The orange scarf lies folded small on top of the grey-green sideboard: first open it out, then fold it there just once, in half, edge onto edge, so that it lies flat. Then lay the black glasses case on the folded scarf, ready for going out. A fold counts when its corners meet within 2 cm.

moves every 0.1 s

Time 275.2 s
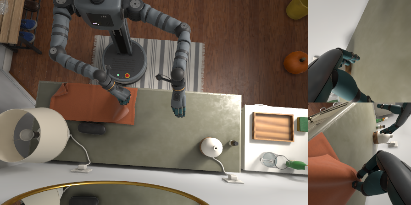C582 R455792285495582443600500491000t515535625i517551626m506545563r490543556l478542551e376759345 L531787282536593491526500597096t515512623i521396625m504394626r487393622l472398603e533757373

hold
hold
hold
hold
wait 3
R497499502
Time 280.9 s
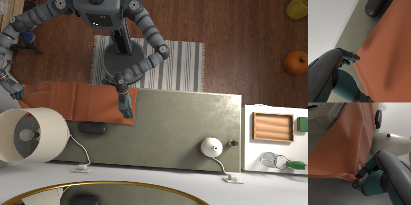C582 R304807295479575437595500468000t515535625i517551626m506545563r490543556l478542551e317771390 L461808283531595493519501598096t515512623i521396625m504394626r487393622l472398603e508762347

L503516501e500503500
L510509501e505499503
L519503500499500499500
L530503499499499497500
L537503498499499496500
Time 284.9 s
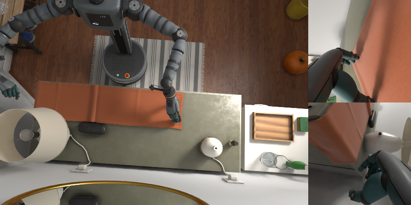C582 R299796297479575437595500468031t515515625i515578625m506544574r490540566l478539559e318767388 L530811276552585488518503598096t516508623i521394624m504394626r487393622l472397603e531764369

hold
hold
hold
L509502501500501499500
L520502500499501498500
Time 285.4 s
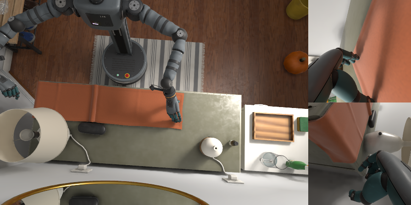C582 R299796297479575437595500468031t515515625i515578625m506544574r490540566l478539559e318767388 L531811276552584488519503598096t516508623i521395624m504394626r487393622l472397603e531764370

L528503500499500498500t501500500
L532503501499499497500
L535503501499499497500e501497501
L535503500499500497500
L535503500499500496500
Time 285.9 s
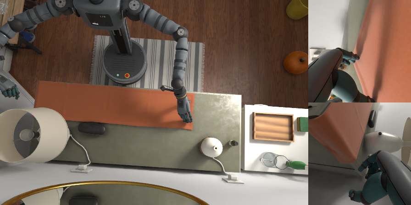C582 R299796297479575437595500468031t515515625i515578625m506544574r490540566l478539559e318767388 L548811275557581487519503598096t516508623i521395624m504394626r487393622l472397603e532764371

L535503500499500496500
L534502500499500497500
L533502500499500497500
L528503500499500497500
L522502501499500498500
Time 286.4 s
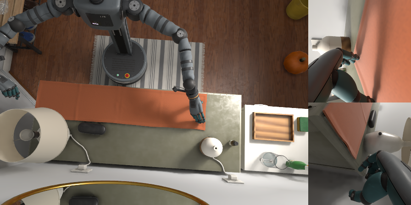C582 R299796297479575437595500468031t515515625i515578625m506544574r490540566l478539559e318767388 L566811275562577486518503598096t516508623i521395624m504394626r487393622l472397603e531765370

L512496501
L504490501
L500482500t499501500
L499478501t499503500
L498478501t499504500
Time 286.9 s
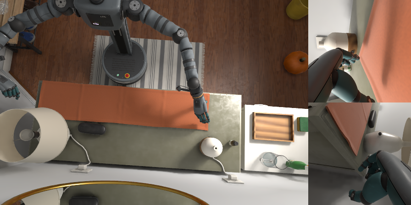C582 R299796297479575437595500468031t515515625i515578625m506544574r490540566l478539559e318767388 L569804274562577486519503598096t516509623i521395625m504394626r487393622l472397603e531763370

L499482501i500499500
R501501501 L499490501
hold
hold
hold
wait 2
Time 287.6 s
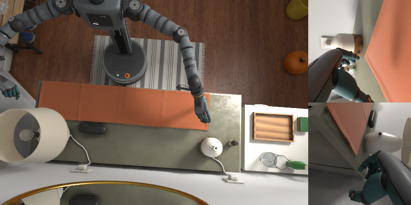C582 R299796297479575437595500468031t515515625i515578625m506544574r490540566l478539559e318767388 L569799274562577486519503598096t515512623i521394624m504394626r487393622l472397603e531762369

L499501503
hold
hold
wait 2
Li499500500m500507500r500502500
Li497500500m500530495r500520501l500507503
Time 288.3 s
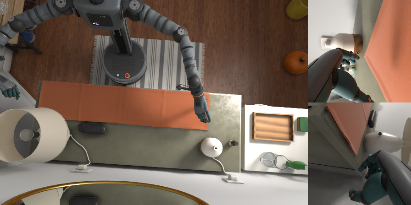C582 R299796297479575437595500468031t515515625i515578625m506544574r490540566l478539559e318767388 L569799275562577486519503598096t515512623i521394624m504399626r488395622l472397603e531762370

Li495500500m501554475r501552487l503534505
Li495500500m502551459r502562457l506559485
Lm501529457r502541447l506552459
R500501502 Lr501514464l501526454
Lm501501490
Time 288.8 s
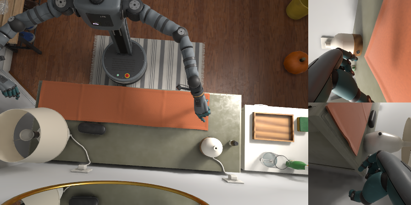C582 R299796297479575437595500468031t515515625i515578625m506544574r490540566l478539559e318767388 L569799275562577486519503598072t515512623i515395624m506456577r490460571l478462566e531762370

Lm500501496r501500498l501499490
Lr501500498
Lm500500499r500500498l501500498
Lr500500496
Lr500500498
hold
Lr500499499
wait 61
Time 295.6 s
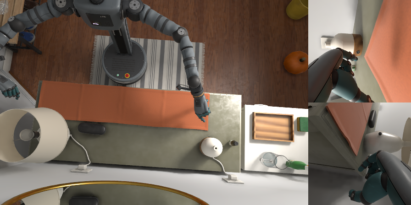C582 R299796297479575437595500468031t515515625i515578625m506544574r490540566l478539559e318767388 L569799275562577486519503598072t515512623i515394624m506456575r490460566l479461559e531762370

L500501501497497503500t500499500i500501500
L501501501495493506500t500497501i500503501
L502501501494490509500
L503501501493488511500t500497501i500503501
L503501501493488511500
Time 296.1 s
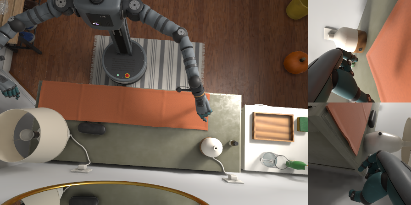C582 R299796297479575437595500468031t515515625i515578625m506544574r490540566l478539559e318767388 L570800274554583487503513599068t515509624i515398625m506456575r490460566l479461559e531762370

L502501501493488510500t500496501i500503501
L502501501493488511500t500496501i500506501m500500499
L503501501493488511500t500499500i500504500m500500499
L503502501492488511500t500498501i500503501
Re501499497 L503502502492488511500t500488502i500511502m500500498r500500498l500500498e498497496
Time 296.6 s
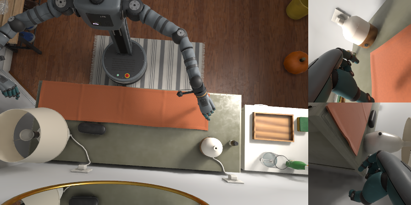C582 R299796297479575437595500468031t515515625i515578625m506544574r490540566l478539559e318767388 L571801274538591486477524594061t515506625i515403626m506456574r490460566l479461559e530763369

L503501502493487511500t500497500i500502500m500500501r499500500l500500501
R500500501499500500500 L503501501493487511500t500501499r500500501l500500501
L502502501493488510500t500504498i500496498l500500501
L503502502493488510500t500500499i500501499
R501501502 L503502503493488511500t500497500
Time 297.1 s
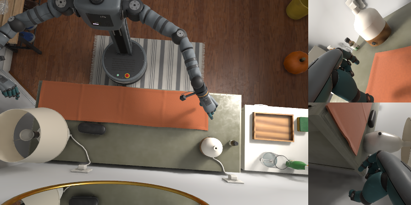C582 R299796297479574437595500468031t515515625i515578625m506544574r490540566l478539559e318767388 L572801274524595481452528583056t516502625i515406626m506456575r490460566l479461560e530762368

L503502502492488511500t500496500i500504500
L503502502492488511500t500496500
L502502502493488511500i500504500
L502502502493488511500t500497500
L502502502493488511500t500497500i500505500m500500499
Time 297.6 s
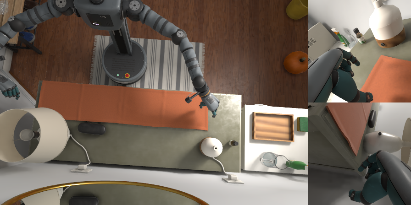C582 R299796297479574437595500468031t515515625i515578625m506544574r490540566l478539559e318767389 L573802274507595470427525563048t516497625i515412625m506456575r490460566l479461560e530763368

L502502502493488511500t500484500i501516500m500500497r500500498l500500498
L502503502493488510500t499497500i499503500m500501500r499500500l501500500
L502503503493488510500t499498500i499498500m500500501l500500501
L503502503493488511500t499501500i499496500r500500501l500500501
L503502502493488511500t500499500
